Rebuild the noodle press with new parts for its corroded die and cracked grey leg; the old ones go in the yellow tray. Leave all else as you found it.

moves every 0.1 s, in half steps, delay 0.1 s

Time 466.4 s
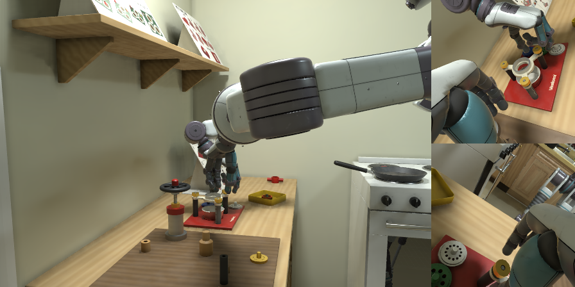C507 R509587592500600501597500476032t521522653i521594654m508554590e588513605 L504569528500600500552500414049t521477653i530407655m506407654e525501390

hold
Rm500500501
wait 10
R500500500500510500500
R500500500500534500500
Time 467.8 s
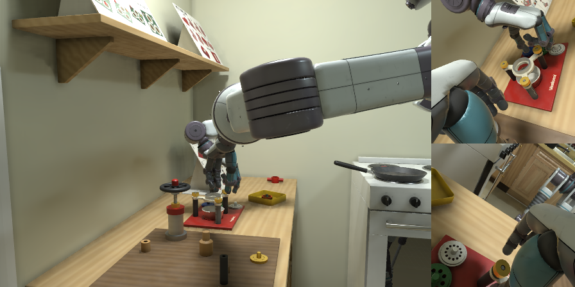C507 R509587592500600502597500475033t521521653i521595654m509554593e588513605 L504569528500600500552500414049t521477653i530407655m506407654e525501390

R500500500500554500500
R501502502500562500500
R501502502498564501500
R500500500498564501500
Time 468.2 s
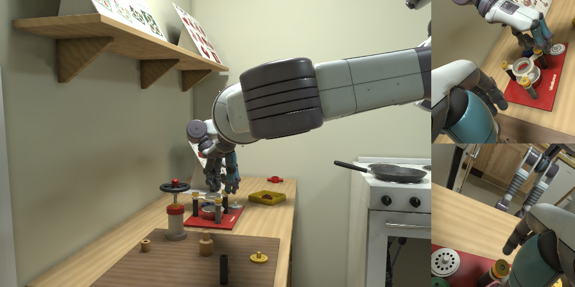C507 R509587592501600502580500441033t521521653i521595654m509554593e593517608 L504569528500600500552500414049t521477653i530407655m506407654e525501390

R501500502498562501500
R500500500498562501500
R503502501498564501500
R502500499498564501500
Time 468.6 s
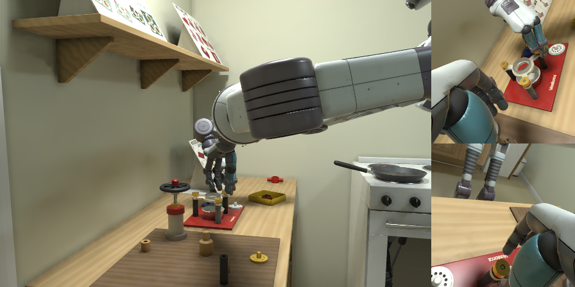C507 R509587592502600501545500411033t521521653i521595654m509554593e602522615 L504569528500600500552500414049t521477653i530407655m506407654e525501390

R501500502498564501500
R500500500499562503500
R500500500499562503500
R502500499497562504500
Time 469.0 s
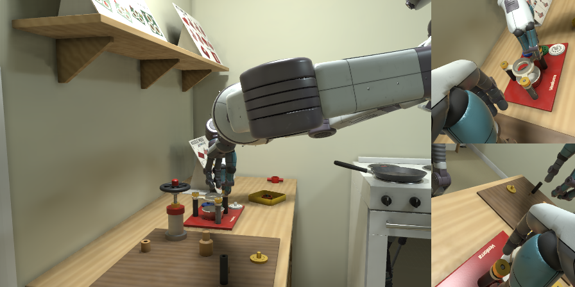C507 R509587592502600501501501400033t521521653i521595654m509554593e614526622 L504569528500600500552500414049t521477653i530407655m506407654e525501390

R501500502497562504500
R500500500500484500500
hold
hold
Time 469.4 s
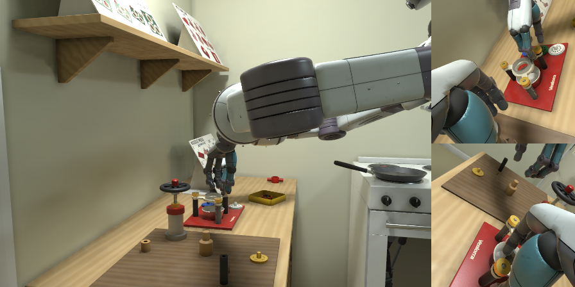C507 R509586592501600500489500401033t521521653i521595654m509554593e616527623 L505568528500600500552500414049t521477653i530407655m506407654e525501390

hold
hold
R503498501500496500500t500497500i500502500
R502500499500494500500t500494500i500506500
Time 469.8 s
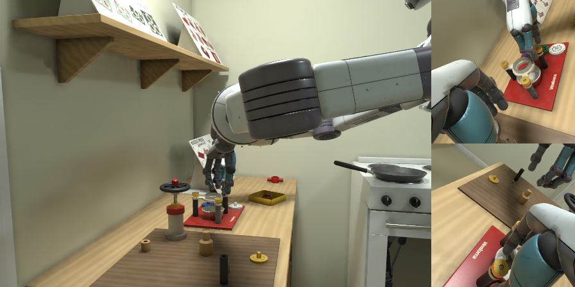C507 R509587592502600501491501400033t521521653i521595654m509554593e616527623 L504568528500600500552500414049t521477653i530407655m506407654e525501390

R497502499500492500500t500491500i500509500
R497500499500492500500t500489500i500511500
R499500498502492499500
R502500499502492499500
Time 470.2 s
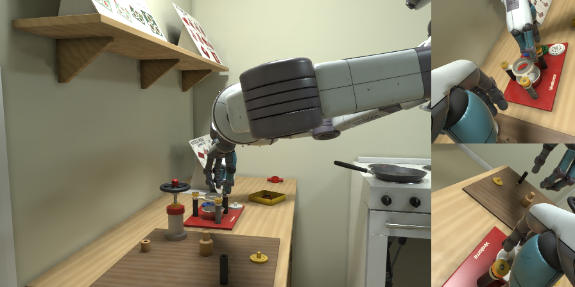C507 R509587592502600501496501400049t521511654i521606654m509554593e614527622 L504569528500600500552500414049t521477653i530407655m506407654e525501390

R500500500500490500500
R500500500500492500500
R500500500500492500500
Re493492499
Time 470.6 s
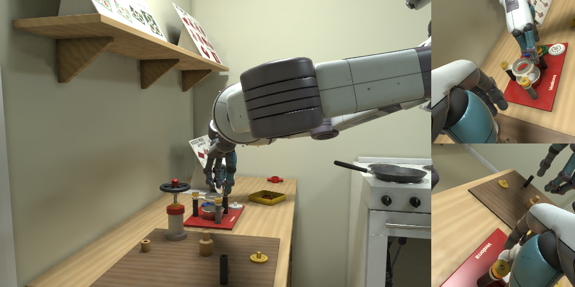C507 R509587592502600501502501400053t521508653i521608654m509554593e612526621 L504568528500600500552500414049t521477653i530407655m506407654e525501390

hold
hold
hold
hold
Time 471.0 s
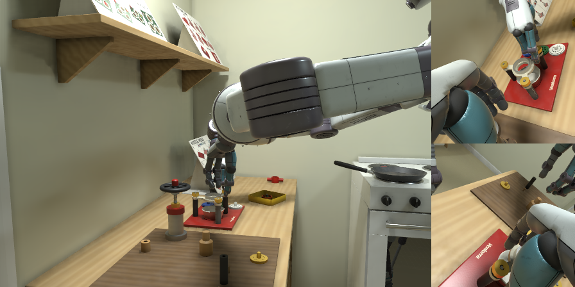C507 R509587592502600501504501400053t521508653i521608654m509554593e612525621 L504569528500600500552500414049t521477653i530407655m506407654e525501390

hold
hold
R500498500
hold
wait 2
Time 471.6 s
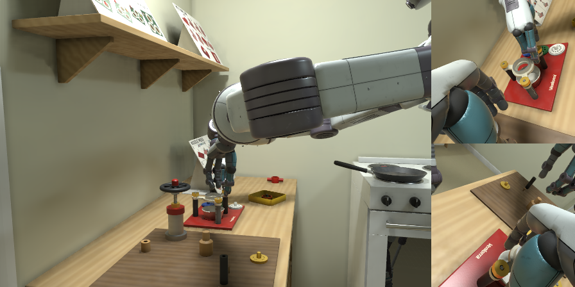C507 R509587592502600501504501400053t521508653i521608654m509554593e612525621 L504569528500600500552500414049t521477653i530407655m506407654e525501390

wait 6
R500500500500512500500
R500502500500534500500
R501502502500550500500
R503500501498556501500
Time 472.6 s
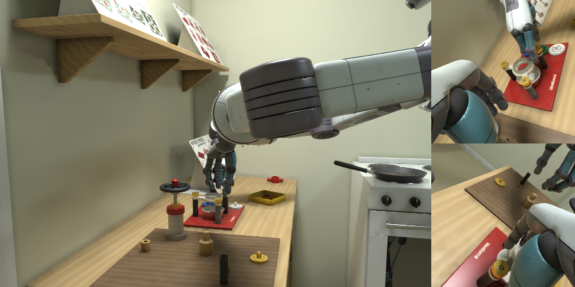C507 R509587592503600501488502401053t521508653i521608654m509554593e618527624 L504569528500600500552500414049t521477653i530407655m506407654e525501390

R503498501498556501500
R503500501499556503500
R496502500500480500500
hold
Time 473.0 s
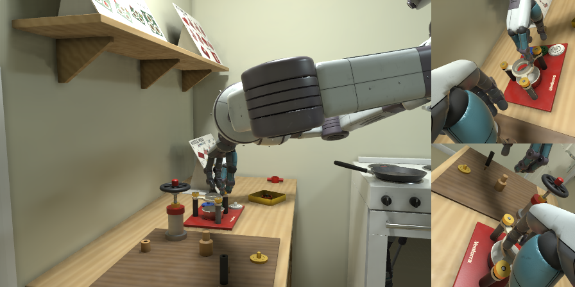C507 R510586592503600500455501411051t521508653i525605655m509554593e627528628 L505568528500600500552500414049t521477653i530407655m506407654e525501391

hold
hold
hold
R500500500503486501500
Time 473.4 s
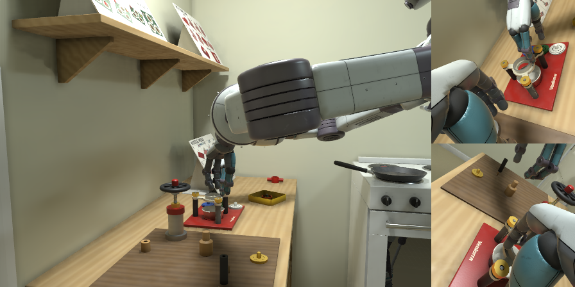C507 R509587592503600500473501404052t521508653i523607655m509554593e621528625 L504569528501600500552500414049t521477653i530407655m506407654e525501390

R497502499502468499500
R495502498500460500500
R496500497500460500500e459486481
R500498500502460499500e459482481
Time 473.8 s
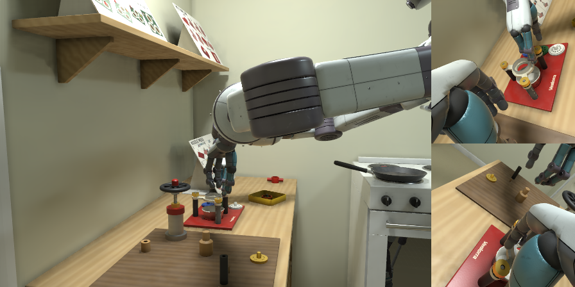C507 R509587592502600501494501400053t521508653i521608654m509554593e614527621 L504569528500600500552500414049t521477653i530407655m506407654e525501390

R502496499502464499500
R502500499499478498500
hold
R498500501502498499500
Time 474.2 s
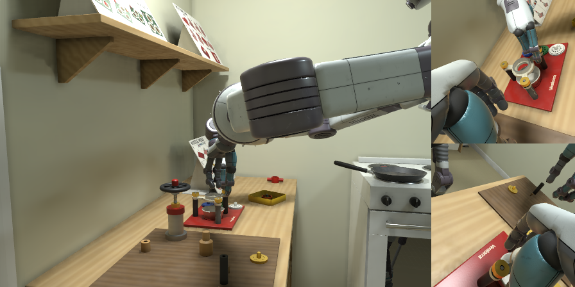C507 R509587592502600501514501401053t521508653i521608654m509554593e609525619 L504568528500600500552500414049t521477653i530407655m506407654e525501390

R500500500
hold
hold
hold
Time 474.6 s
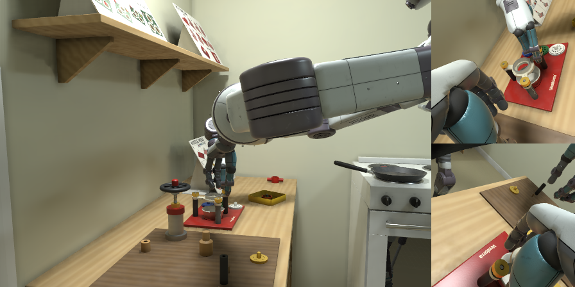C507 R509587592502600502515502401053t521508653i521608654m509554593e609525619 L504568528500600500552500414049t521477653i530407655m506407654e525501390

Rt500503500i500495500
Rt500505500i500494500
Ri500494500
Rt501504500i500494500
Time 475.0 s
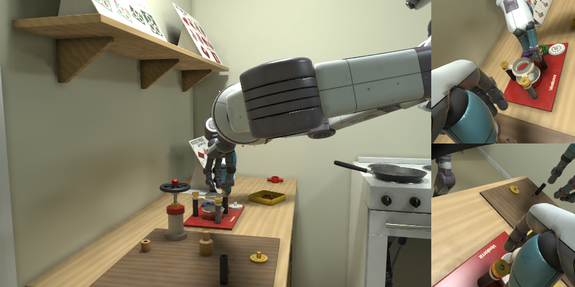C507 R509587592502600502515502401046t521512653i521602654m509554593e609525619 L504569528500600500552500414049t521477653i530407655m506407654e525501390

Rt500504500i500495500
Ri500495500
Rt500504500i500495500
Rt500504500i500495500
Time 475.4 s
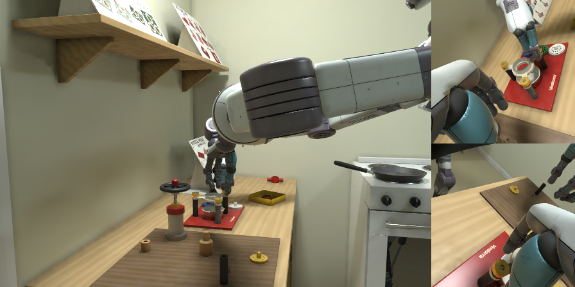C507 R509587592502600502515502401040t521515653i521597654m509554593e609525619 L504569528500600500552500414049t521477653i530407655m506407654e525501390

Rt500504500i500495500
Rt500504500i500496500
Rt500504500i500496500
Rt500504500i500496500
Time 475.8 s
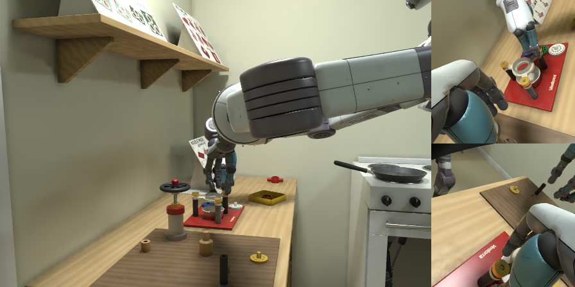C507 R509587592502600502515502401031t521521653i522591654m509554593e609525619 L504569528500600500552500414049t521477653i530407655m506407654e525501390

Rt500505500i500496500
Rt500505500i500496500
Rt500505500i500496500
Rt500505500i500496500
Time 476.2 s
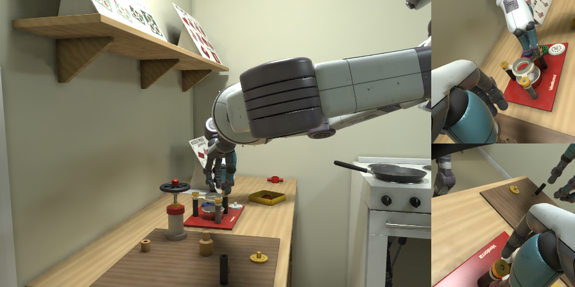C507 R509587592502600502515502401024t521526653i522587655m509554593e609525619 L504569528500600500552500414049t521477653i530407655m506407654e525501390

Rt500505500i500496500
Rt500505500i500496500
Rt500505500i500496500
Rt500505500i501495500
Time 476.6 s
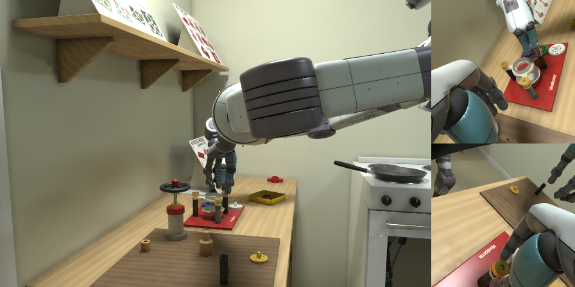C507 R509587592502600502515502401015t521532654i523582655m509554593e609525619 L504569528500600500552500414049t521477653i530407655m506407654e525501390

Rt500505500i500499500
Rt500505500i500501500
Rt500502499i500497499
Rt500505498i501493498m500500498
Rt501508498i502489498m500499496
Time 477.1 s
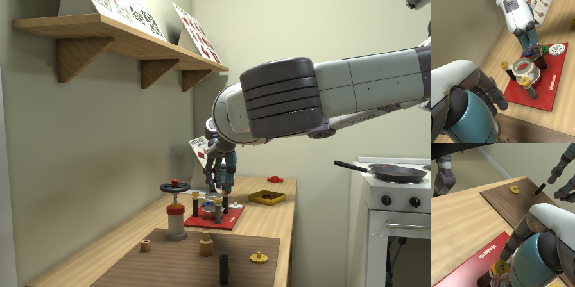C507 R509587592502600502515502401012t521536653i523581655m509554593e609525619 L504569528500600500552500414049t521477653i530407655m506407654e525501390

Rt501509498
Ri501490498m500500496
Rm500500496
Rm500500496
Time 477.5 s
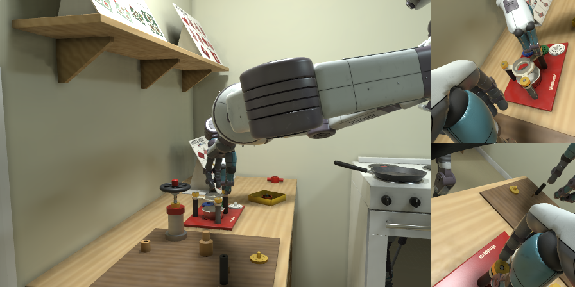C507 R509587592502600502515502401010t521536653i523580655m509554587e609525619 L504568528500600500552500414049t521477653i530407655m506407654e525501390

Rm500500496
hold
Rm500500496
hold
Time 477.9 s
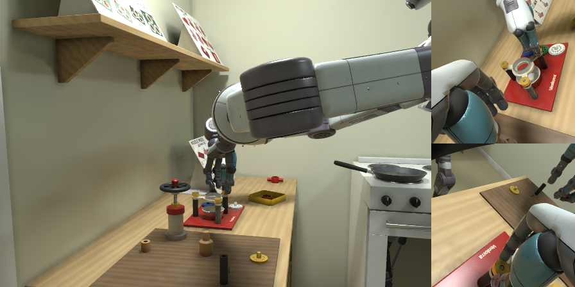C507 R509587592502600502515502401010t521536653i523580655m509554582e609525619 L504568528500600500552500414049t521477653i530407655m506407654e525501390

Rm500501497
hold
hold
hold
hold
hold
hold
hold
hold
hold
R500500500
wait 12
R500500500500484500500
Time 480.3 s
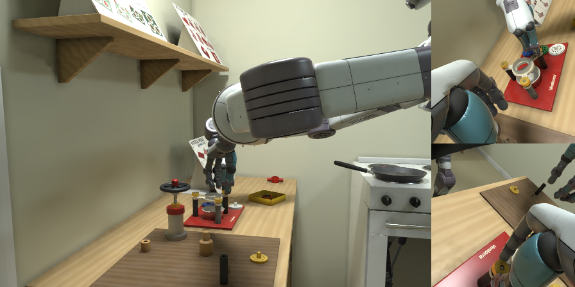C507 R509587592502600502515502401011t521536653i523579655m509555579e609525619 L504569528500600500552500414049t521477653i530407655m506407654e525501390

R500500500500458500500
R500500500500438500500
R499500498502430499500
R499500498502428499500
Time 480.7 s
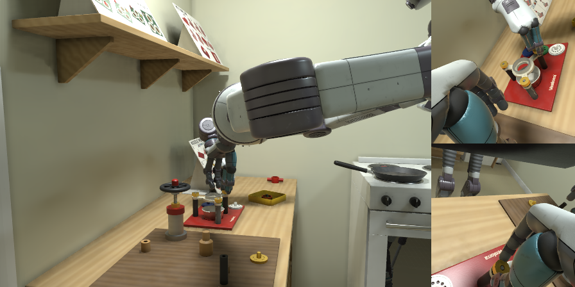C507 R509587592501600502552502415010t522536653i523579655m509555579e600523612 L504569528500600500552500414049t521477653i530407655m506407654e525501390

R499500498502428499500
R500500500504436498500
R500500500504450498500
R499500498502458499500
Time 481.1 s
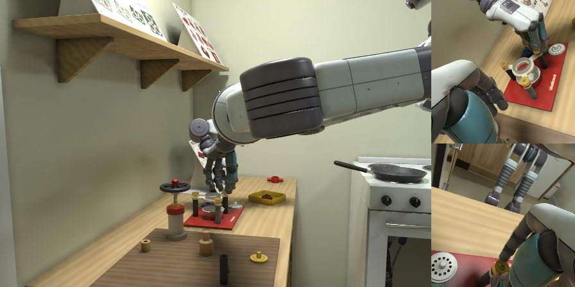C507 R509587592499600502582502443010t523536653i523579655m509555579e593520607 L504569528500600500552500414049t521477653i530407655m506407654e525501390

R500500500502462499500
R500500500502462499500
R500500500502464499500
R500498500502476499500t498508498m500501499
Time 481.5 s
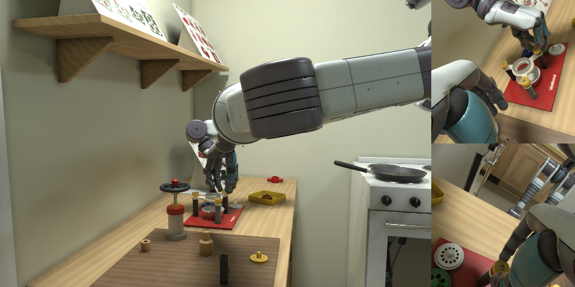C507 R509587592499600503595502468010t523537653i523579655m509555579e590518605 L504569528500600500552500414049t521477653i530407655m506407654e525501390

hold
hold
R500500500
hold
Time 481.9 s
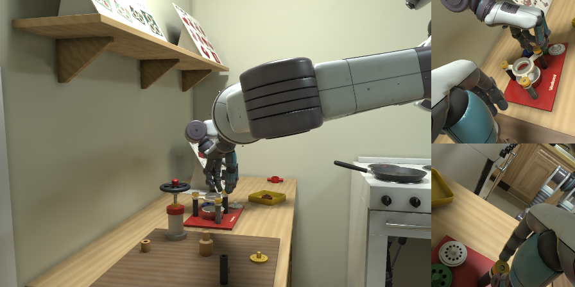C507 R509587592499600503597502475010t522537653i523579655m509556579e589516605 L504569528500600500552500414049t521477653i530407655m506407654e525501390

R500498500e499490503
Re498486505
hold
hold
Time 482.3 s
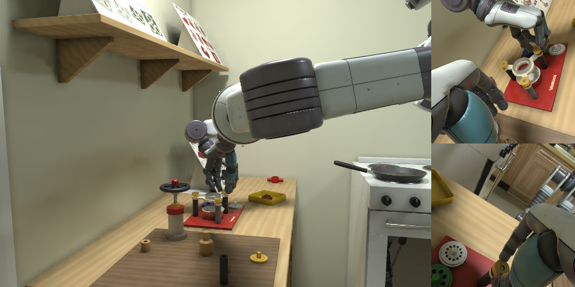C507 R509587592499600503597502475010t521537653i523579655m509556578e589514605 L504569528500600500552500414049t521477653i530407655m506407654e525501390

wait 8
Rt501508498
hold
R500500500
hold
hold
hold
hold
hold
Rt500505499i501494499
Rt500501500i500499500
Rt500499500i500501500
hold
Rt500499500i500501500
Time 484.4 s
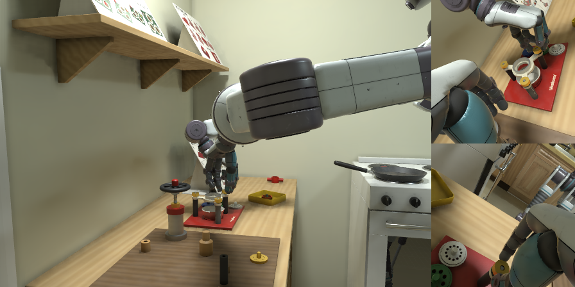C507 R509587592499600503597502475013t522535653i523581655m509556578e589514605 L504569528500600500552500414049t521477653i530407655m506407654e525501390

Rt500499500
Rt500496500i499504500
Rt500493500i499507500m500499505
Rt500490500i499510500m500498509
Rt500489500i499510499m500498509
Rt500489500i499510499m500500507
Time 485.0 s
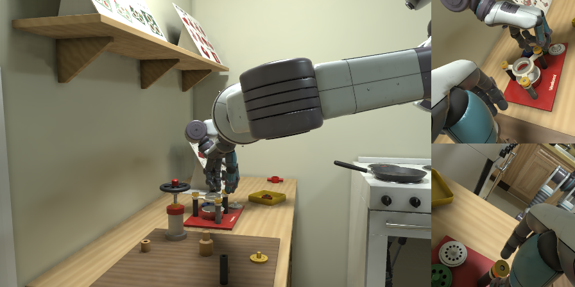C507 R509587592499600503597502475025t521526653i522590655m509554585e589514605 L504569528500600500552500414049t521477653i530407655m506407654e525501390

Rt500489500i499511500m500501505
Rt500489500i500511500m500501504
Rt500490500i500510500
hold
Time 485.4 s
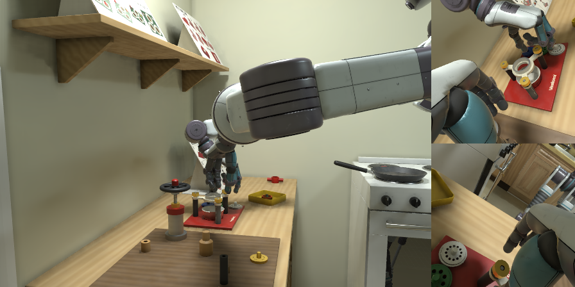C507 R509587592499600503597502475043t521514653i521602655m509555592e589514605 L504569528500600500552500414049t521477653i530407655m506407654e525501390

hold
hold
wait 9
R500506500496498500500
R500510500493498499500t500502500i500498500
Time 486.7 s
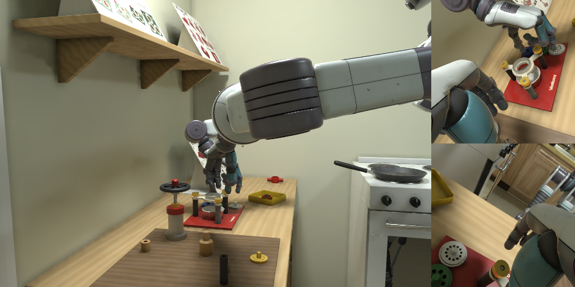C507 R509587592499600503597502475053t521508653i521608655m509555592e589514605 L504569528500600500552500414049t521477653i530407655m506407654e525501390

R500508500495500498500t500506500i500495500
Rt500509500i500491500
Rt500511500i500490500
Rt500510500i500489500
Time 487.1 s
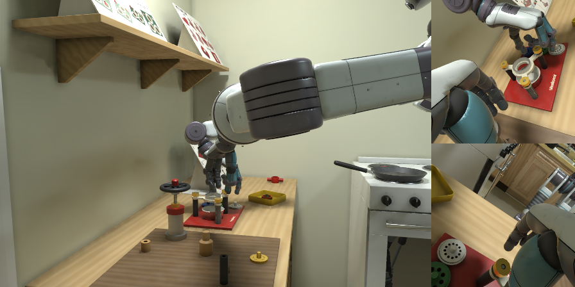C507 R509588592500600499597500476045t521513653i521603655m509555592e589515605 L504569528500600500552500414049t521477653i530407655m506407654e525501390

Rt500510500i501489500
Rt500509500i501490500
Rt500508500i500495500
Rt500503500i500496500
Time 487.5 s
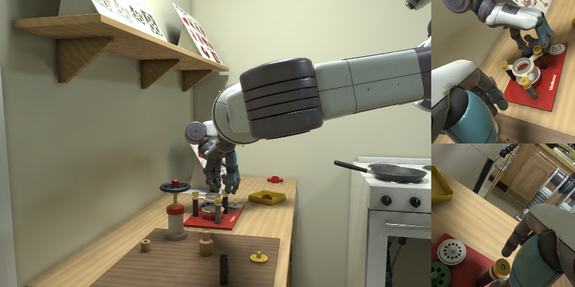C507 R509588592500600500597500476026t521526653i522589655m509555592e589515605 L504568528500600500552500414049t521477653i530407655m506407654e525501390

Rt500499500i500499500
Rt501503499i501495499m500500499
Rt500502500i500499500m500500501
R500500500500504500500t500504499i500497499m500499500
R500500500500522500500t501508499i501493499m500500497e501484506
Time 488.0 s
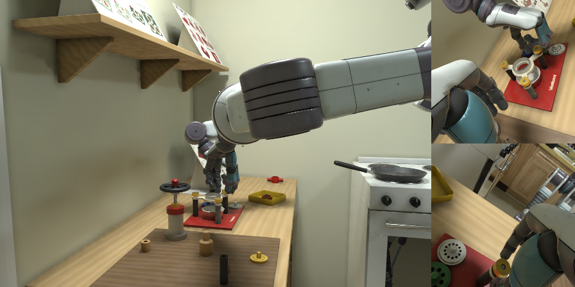C507 R509588592500600500597500475018t521531653i523584654m509555593e589515605 L504569528500600500552500414049t521477653i530407655m506407654e525501390

R501500502500546500500t500499500i500501500m499500500e505472515
R499498503500570500500t500497501m500500501e519480528
R501500502498588501500i499505501e539502541
R503502501497594499500m500500501e558518551
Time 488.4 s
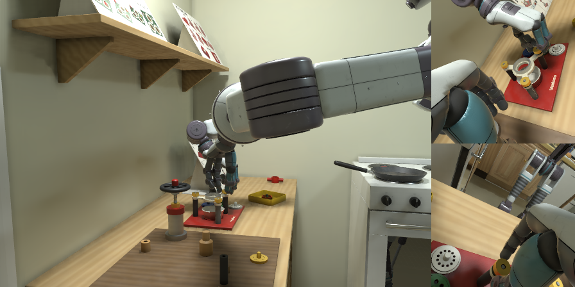C507 R509588592500600501581501441017t521531653i523584654m509554592e592512610 L504569528500600500552500414049t521477653i530407655m506407654e525501390

R501498502498596501500i500501500
R502502499498596501500
R501500502496596502500
R501496502497596504500
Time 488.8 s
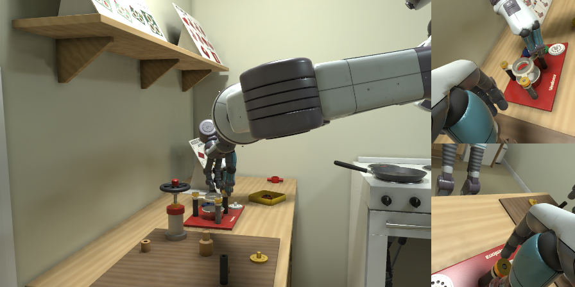C507 R509589592501600502523501403019t521530654i523585654m508554593e608517622 L504569528500600500552500414049t521477653i530407655m506407654e525501390

R501498502497596504500
R502498499497594504500e598502555
R501498497497590504500e590490548
R500498500497582504500i499499500e575484540
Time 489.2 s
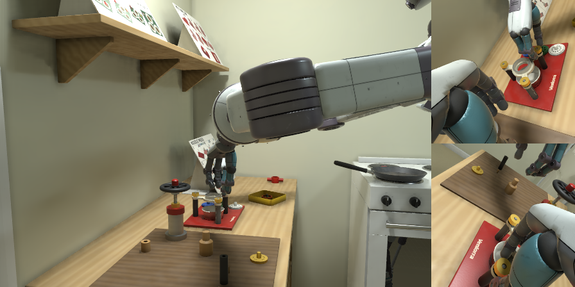C507 R509588592502600501456502410020t521530654i524586655m508554593e627517633 L504568528500600500552500414049t521477653i530407655m506407654e525501390

R498502501497574504500e560484530
R500502500499570503500e548482523
R500502500499564503500e534474518
R502504499499560503500e523476515
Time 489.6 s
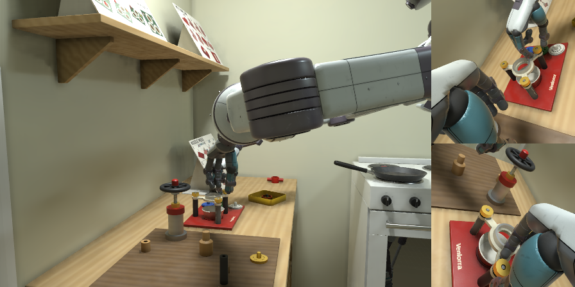C507 R509588592501600500420501441019t521530654i523586655m509554593e635514637 L504568528500600500552500414049t521477653i530407655m506407654e525501390

R501504497501560502500e516488510
R501504497501560502500e511502503
R502504499500562500500
R500500500500564500500
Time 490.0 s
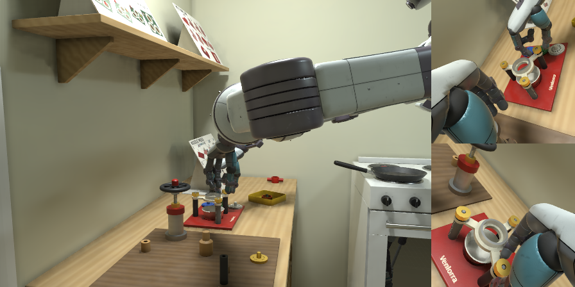C507 R509589592501600499401501486019t521530654i523586655m508554593e639512639 L504569528500600500552500414049t521477653i530407655m506407654e525501390

R499498498503572501500
R499498498503582501500e470530481
R497498499503588501500e455530474
R496498497504592500500e439534464
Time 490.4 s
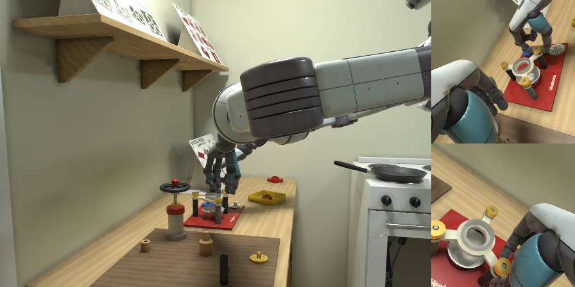C507 R509588592500600498409501541019t521530654i523585655m508554593e634518636 L504569528500600500552500414049t521477653i530407655m506407654e525501390

R498498496504596498500e427536454
R499502498504596498500e422536448
R499500498504578498500e431528452
R501500497504556498500e449520461
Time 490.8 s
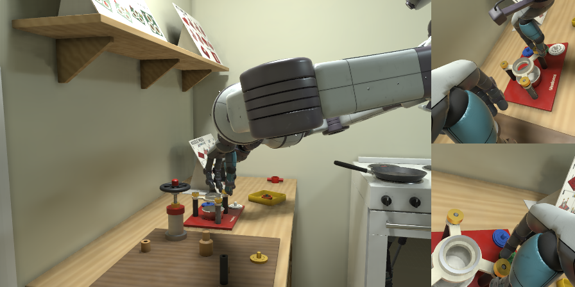C507 R509588592499600498454501589019t521530654i523585655m508554593e620525627 L504569528500600500552500414049t521477653i530407655m506407654e525501390

R502498499504532498500
hold
hold
Rt500502500
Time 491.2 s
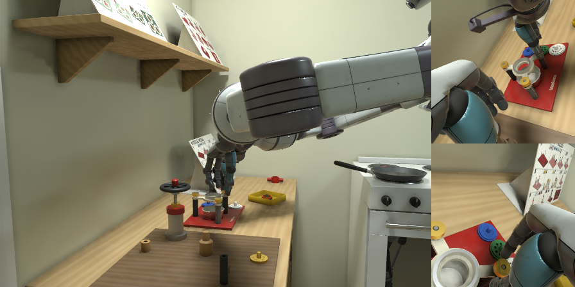C507 R509588592499600499472501596019t521530654i523585655m508554593e617526624 L504569528500600500552500414049t521477653i530407655m506407654e525501391

Rt500505500i500497500
Rt500506500i500496500
Rt500505500i501496500
Rt500505499i501496500
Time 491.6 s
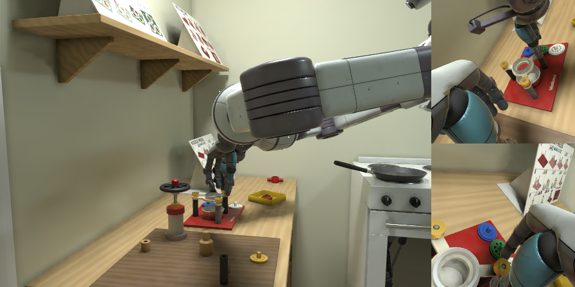C507 R509588592500600500472500596013t522535654i523583655m508554593e617526624 L504569528500600500552500414049t521477653i530407655m506407654e525501390

Rt500501499i500499500
Rt500506498i500495498m500500498
Rt500511497i501490497m500499496
Rt501515496i502487496
R498500501500484500500i502488497m500500496
R498500501500460500500m500500496
